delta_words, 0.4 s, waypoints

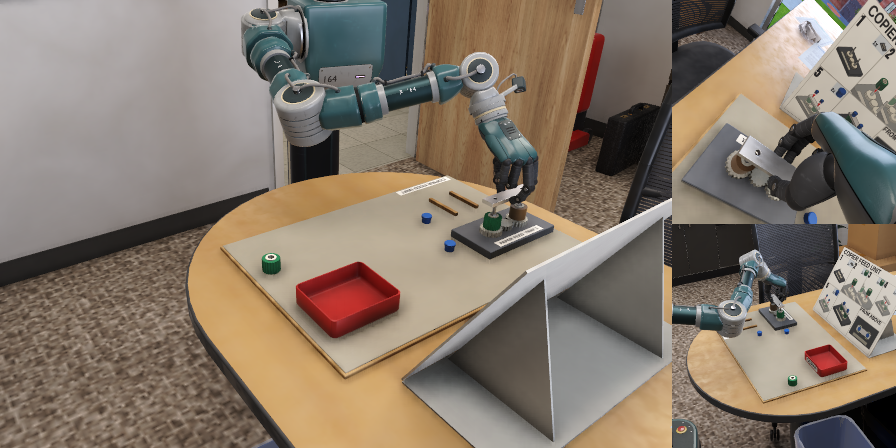R 328 467 951, 0 100 0, 56 0 -83, 21, tips 15 28 124, 23 64 125, 6 64 125, -10 40 64, -21 40 57. Base. Camera 566, 1 49 87, 100 -1 0

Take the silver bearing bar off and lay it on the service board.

R left 34 up 19 away 54 tipaway 0 close 15t502519494i499490497m499490496r500500495l500500497 B500500500
